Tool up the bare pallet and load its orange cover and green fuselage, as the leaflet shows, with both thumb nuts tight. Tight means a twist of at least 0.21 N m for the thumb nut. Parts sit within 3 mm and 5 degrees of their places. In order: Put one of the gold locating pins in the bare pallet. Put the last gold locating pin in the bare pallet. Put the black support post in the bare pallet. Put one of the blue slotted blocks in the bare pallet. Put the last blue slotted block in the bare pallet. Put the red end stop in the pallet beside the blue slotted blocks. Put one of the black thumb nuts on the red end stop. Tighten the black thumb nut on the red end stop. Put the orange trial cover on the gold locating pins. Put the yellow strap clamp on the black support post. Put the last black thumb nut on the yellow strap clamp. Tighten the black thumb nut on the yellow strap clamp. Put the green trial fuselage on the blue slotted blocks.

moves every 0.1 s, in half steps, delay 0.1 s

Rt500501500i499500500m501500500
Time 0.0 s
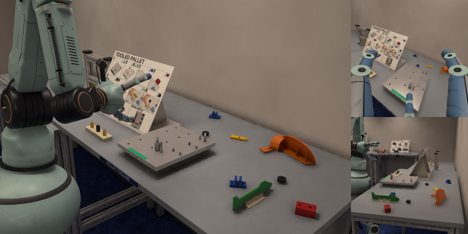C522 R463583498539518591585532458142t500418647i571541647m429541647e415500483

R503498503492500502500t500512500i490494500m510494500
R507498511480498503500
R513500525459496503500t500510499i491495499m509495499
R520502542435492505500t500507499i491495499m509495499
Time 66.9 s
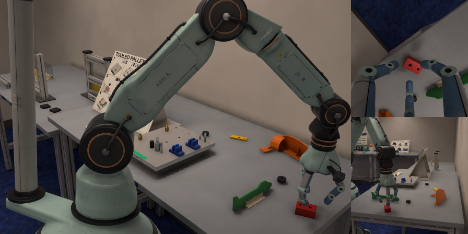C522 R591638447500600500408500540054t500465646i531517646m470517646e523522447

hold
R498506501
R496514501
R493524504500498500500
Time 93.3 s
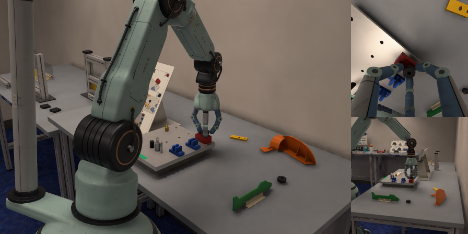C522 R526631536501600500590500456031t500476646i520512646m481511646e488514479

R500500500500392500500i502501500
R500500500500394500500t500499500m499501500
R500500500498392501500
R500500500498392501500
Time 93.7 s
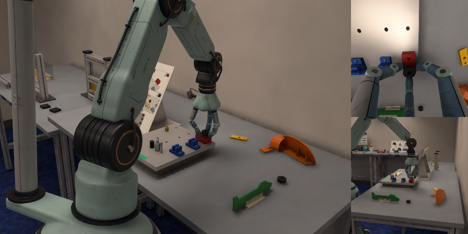C522 R526631536501600500594499534035t500475646i522513646m478512646e488514479

R500500500500394500500
R500500500500396500500
R500500500498394501500
R500500500498394501500m499500500
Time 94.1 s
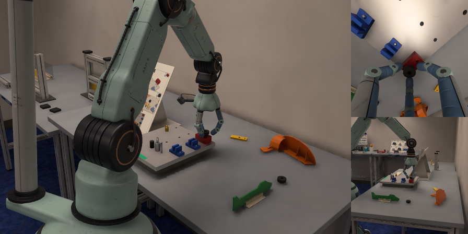C522 R526631536501600500540499591035t500474646i523513646m478513646e488514479

R500500500498394501500
R500500500498392501500
R500500500498392501500
R500500500500394500500
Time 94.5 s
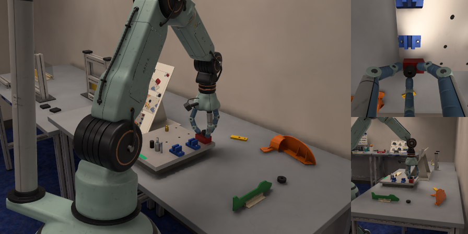C522 R526631536501600500452501588036t500474646i523513646m478513646e488514479

R500500500501396502500
R500500500498394501500
R500500500498392501500
R500500500500394500500
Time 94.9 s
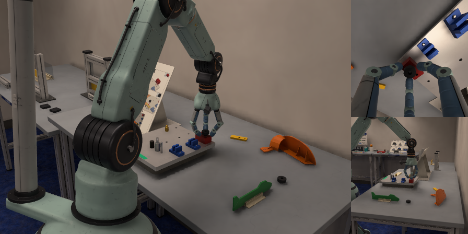C522 R526631536501600500407501536036t500474646i523513646m477513646e488514479

R500500500500396500500
R499500498498394501500
R500500500498394501500
R500500500500418500500
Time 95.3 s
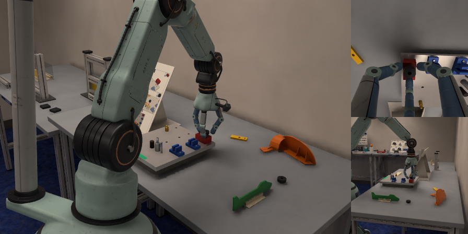C522 R526631535501600500414500450036t500474646i523513646m477513646e488514479

R500500500500460500500
hold
hold
Rt500504500i496498500m503498500
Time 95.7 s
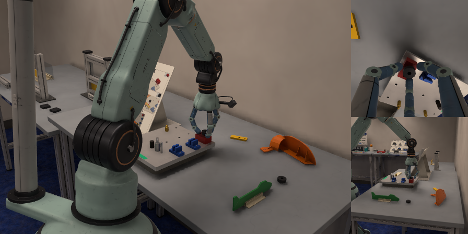C522 R526631535501600500424500435036t500474646i523513646m477513646e488514479

hold
Rt500504500i496498500m503498500
Rt500504500i496497500m503498500
Ri497498500m503499500
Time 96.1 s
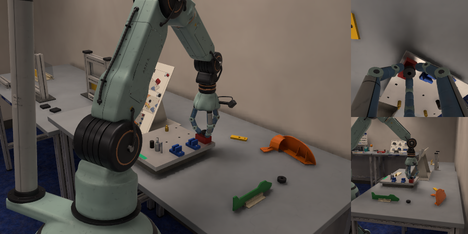C522 R526631535501600500424501435028t500479646i519511646m480511646e488514479

Rt500502499i497498498m502499499
Rt500509496i489494494m511494495
Rt500515493i482489489m518490490
R500500500500508500500t500515492i481489489m519489489
R500500500500544500500t500515492m519489489
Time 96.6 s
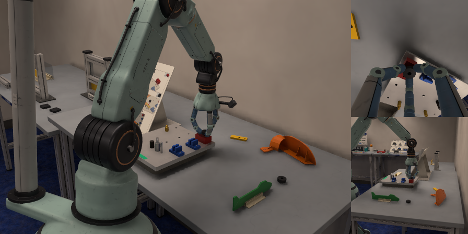C522 R526632535501600500422500437021t500482645i516508645m483510645e488514479

R498498501502584499500t500514493
R498498501502604499500t500515492i480490488m519488488
R500498500500608500500i479491488m519487488
R500498500500606500500
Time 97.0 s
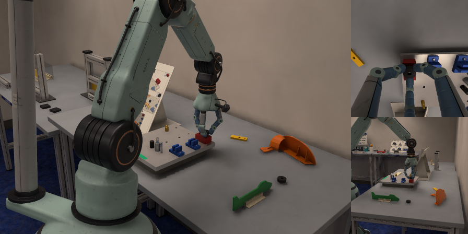C522 R526632535501600500400501503020t500482645i516508645m484510645e488514479

R500498500502604499500
R500498500502606499500
R501498502500608500500
R501498502500608500500
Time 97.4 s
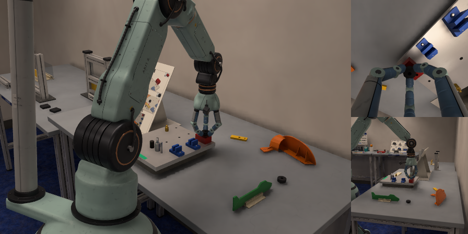C522 R525632535500600500432500574020t500482645i516508645m484510645e488514479

R501498502500606500500
R501498502499608498500
R502498501501606498500
R502498499502606499500
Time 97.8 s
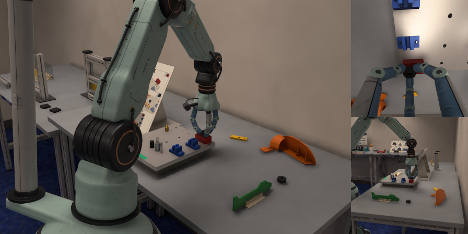C522 R525632535501600500506500600020t500482645i516508645m484510645e488514479

R502498499502606499500i478492488m519486488
R502500499500608500500
R502498499500608500500
R502498499502608499500
